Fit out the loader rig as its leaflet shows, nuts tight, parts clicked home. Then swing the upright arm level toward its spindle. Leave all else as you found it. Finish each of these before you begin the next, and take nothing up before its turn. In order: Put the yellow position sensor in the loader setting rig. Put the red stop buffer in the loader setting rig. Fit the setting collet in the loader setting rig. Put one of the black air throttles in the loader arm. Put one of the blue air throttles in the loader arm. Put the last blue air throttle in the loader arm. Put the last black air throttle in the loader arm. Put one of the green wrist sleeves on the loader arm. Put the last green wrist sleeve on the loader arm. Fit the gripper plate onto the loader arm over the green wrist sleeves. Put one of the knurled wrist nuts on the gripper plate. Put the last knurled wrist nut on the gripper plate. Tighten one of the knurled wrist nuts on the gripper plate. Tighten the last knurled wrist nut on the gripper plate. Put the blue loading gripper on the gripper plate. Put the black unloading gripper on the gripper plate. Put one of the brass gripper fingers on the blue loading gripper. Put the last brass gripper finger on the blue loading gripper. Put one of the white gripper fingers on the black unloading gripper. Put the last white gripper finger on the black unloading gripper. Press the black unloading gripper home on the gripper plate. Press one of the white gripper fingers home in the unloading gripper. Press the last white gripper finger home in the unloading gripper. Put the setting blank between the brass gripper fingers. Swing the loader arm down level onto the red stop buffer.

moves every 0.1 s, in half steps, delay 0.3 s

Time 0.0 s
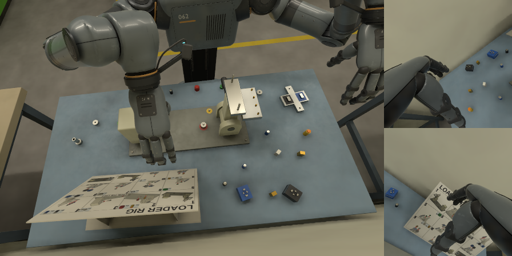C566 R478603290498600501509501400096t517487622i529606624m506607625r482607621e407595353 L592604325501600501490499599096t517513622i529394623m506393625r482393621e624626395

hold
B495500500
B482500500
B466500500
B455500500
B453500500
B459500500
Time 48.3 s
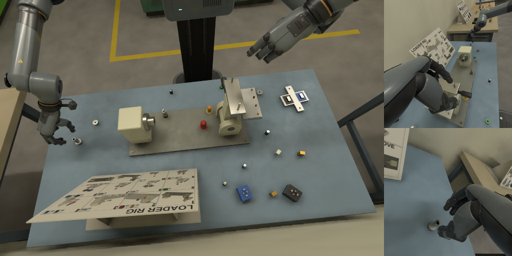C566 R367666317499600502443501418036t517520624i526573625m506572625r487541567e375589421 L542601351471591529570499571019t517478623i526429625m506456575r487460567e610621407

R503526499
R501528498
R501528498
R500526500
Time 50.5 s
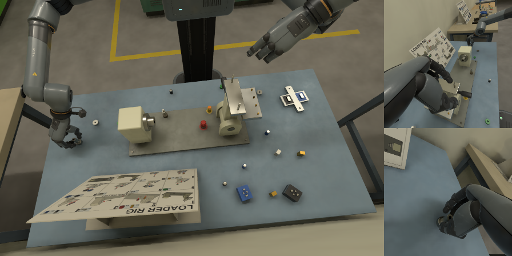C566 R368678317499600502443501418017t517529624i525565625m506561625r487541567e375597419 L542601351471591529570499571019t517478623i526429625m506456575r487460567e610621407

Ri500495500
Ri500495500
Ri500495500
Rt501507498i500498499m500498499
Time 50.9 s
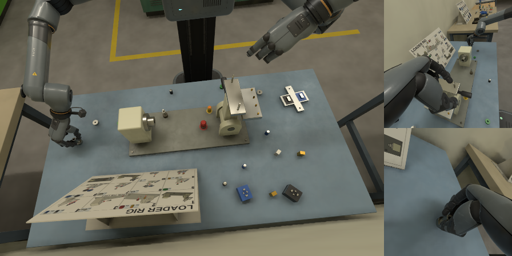C566 R368678317499600502443501418011t517531624i525559625m506558625r487541567e375597419 L542601351471591529570499571019t517478623i526429625m506456575r487460567e610621407

Rt502515496i500496498m500494498r500500498
Rt502517495i500495497m500493497r500500497
hold
Rt501514496i499493498m500493497r500500497
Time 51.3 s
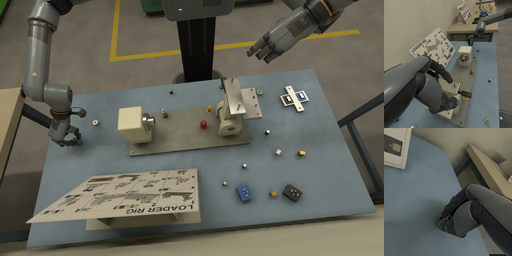C566 R368678317499600502443501418008t517532624i524556625m506558624r487541566e375597419 L542601351471591529570499571019t517478623i526429625m506456575r487460567e610621407

Rr500500497
hold
R500500500r500500497e500508500
Re498522511
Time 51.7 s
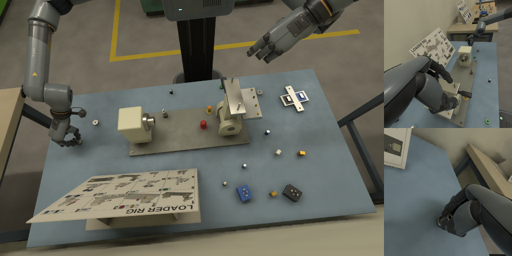C566 R368678317499600502443501418007t517534623i524556625m506558625r487541562e375597419 L542601351471591529570499571019t517478623i526429625m506456575r487460567e610621407

Re499536513
Rt502515495i499493497m500492496r500501498e501540514
Rt502516495m500491496r500501498e502546513
Rr500501498e504548514
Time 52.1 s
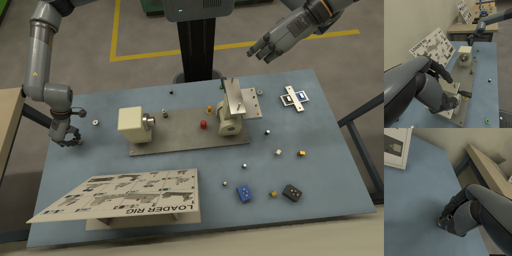C566 R368678317499600502443501418007t517534624i524556625m506558625r487541559e375599420 L542601351471591529570499572019t517478623i526429625m506456575r487460567e610621407

Ri499492497r500501499e506552513
Rr500501499e510554510
Re515556511
Re518558508
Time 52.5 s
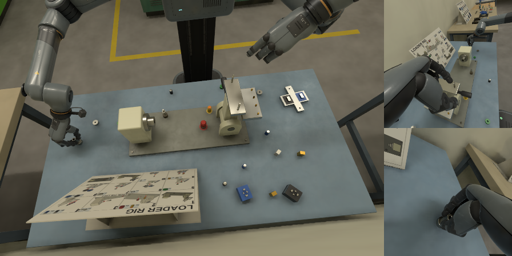C566 R368678317499600502443501418006t517534624i524556624m506558624r487542557e376611424 L542601351471591529570499571019t517478623i526429625m506456575r487460567e610621407

Re520558505 Lt500502500i500499500
R502494501t502517494m500491496 L496500500t500507500i501494500
R500486500 L491498499501498503500
R500472500 L480498498500496504500
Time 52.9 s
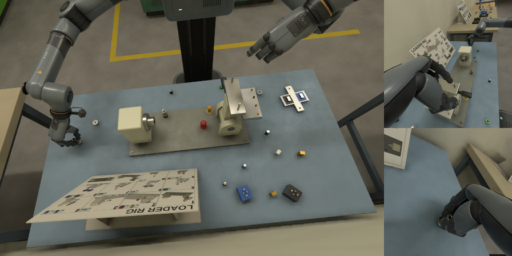C566 R368678317499600502443501418006t517534624i524556624m506557624r486543557e379624426 L542601351471591529570499571019t517478623i526429625m506456575r487460567e610621407

R502460501 L471498497499492506500
R505448503498498496500t502518493i499491496m500490495 L461496496499490509500
R511440509494494490500 L450498494501488510500
R517438514491492483500 L443498495500488512500
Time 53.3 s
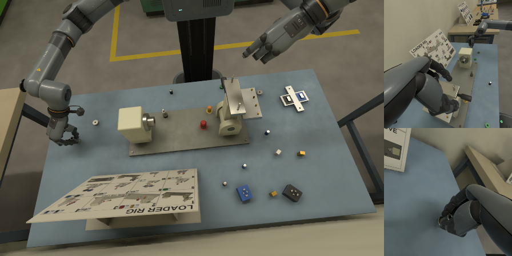C566 R368674317499600502443501418006t517534623i524556625m506558625r486543556e379623426 L539601351468590529568501573028t517484623i526423625m506456575r487460567e610621407

R523436520488490477500t502518494e495498536 L440496495497488512500
R526436522485488473500 L441496494499486513500
R526436522484488472500 L443496495499486513500
R527436520485488473500 L443498495499486513500
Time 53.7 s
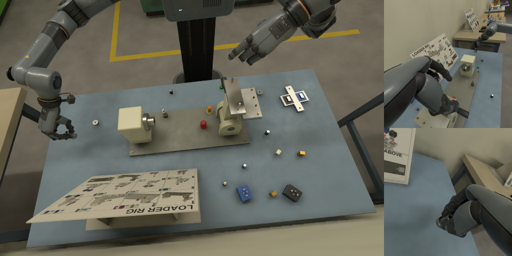C566 R372660319510599495447501415006t517534623i524556624m506557624r486543556e377619432 L526600349458587525561506579028t517485623i526423625m506456575r487460567e606624404

R530438520486488471500 L446500494498484511500
R535446520487486470500e509528517 L449504496498484511500
R537454519489486471500 L455506497497482512500
R540458519491486472500 L460510498496482511500
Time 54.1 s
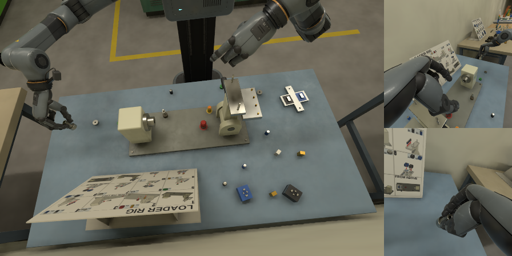C566 R379646324531594486456501410006t517534623i524556624m506557624r486543556e377622439 L513600347448583520551511585028t517485623i526423625m506456575r487460567e603626402

R546460517492486470500 L463512497497482510500
R548464516492486470500 L464514498497480510500
R547466515492486470500 L463514500497480510500
R547466515494486471500e518532492 L463514500497482510500
